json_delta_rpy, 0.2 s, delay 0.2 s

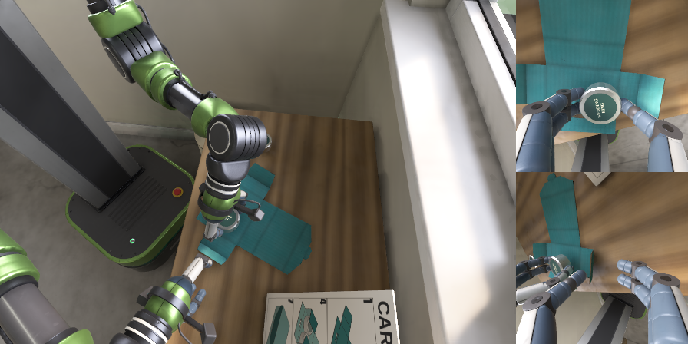R 603 -79 811, -9 51 -85, 14 -84 -52, 44, tips 0 -31 145, 12 30 146, -12 30 146. L 565 49 795, 0 1 -100, 10 -100 -1, 47, tips 0 31 145, 12 -32 147, -12 -33 147. Base. Camera 734 -75 1380, -27 39 -88, 82 58 0

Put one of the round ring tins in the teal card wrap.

{"left": {"position": {"x": 0.4, "y": 0.6, "z": -0.9}, "grip": 0.25, "thumb": {"thumb_x": 0.0, "thumb_y": 3.3, "thumb_z": 0.6}, "index": {"index_x": 0.0, "index_y": -2.6, "index_z": 0.2}, "middle": {"middle_x": 0.0, "middle_y": -2.4, "middle_z": 0.8}}}
